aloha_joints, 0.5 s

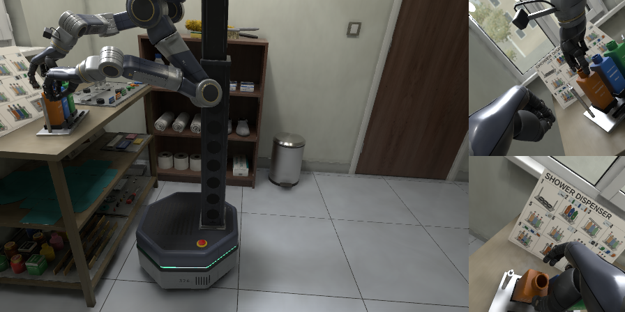R joints 0 76 -88 86 39 -84 95, 489 111 932, 0 16 -99, 100 -8 -1, 63, tips 15 9 124, 24 85 126, 7 88 126, -10 40 65, -22 40 57. L joints -2 -31 34 135 56 -50 -40, 371 259 932, 49 -8 -87, -85 14 -50, 0, tips 14 -47 122, 22 -51 125, 3 -49 124, -12 -51 122, -28 -53 110. Torso joints 577. Base. Camera -144 1173 1199, -5 -89 -45, -100 3 5
[-0.041, -0.546, 0.588, 2.349, 0.977, -0.878, -0.704, 0.00, 0.014, -0.047, 0.122, 0.022, -0.051, 0.125, 0.003, -0.049, 0.124, -0.012, -0.051, 0.122, -0.028, -0.053, 0.110, -0.003, 1.327, -1.532, 1.509, 0.679, -1.468, 1.662, 0.65, 0.015, 0.009, 0.124, 0.024, 0.085, 0.126, 0.007, 0.088, 0.126, -0.010, 0.040, 0.065, -0.022, 0.040, 0.057, 0.577, 0.000, 0.000, 0.000]

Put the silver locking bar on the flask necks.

[-0.041, -0.545, 0.589, 2.350, 0.978, -0.878, -0.703, 0.00, 0.019, -0.072, 0.107, 0.019, -0.033, 0.116, 0.004, -0.042, 0.120, -0.012, -0.051, 0.122, -0.028, -0.054, 0.110, 0.281, 1.369, -1.512, 1.724, 0.749, -1.497, 1.548, 0.64, 0.015, 0.008, 0.125, 0.024, 0.085, 0.126, 0.007, 0.086, 0.126, -0.010, 0.041, 0.066, -0.021, 0.040, 0.059, 0.577, 0.000, 0.000, 0.000]
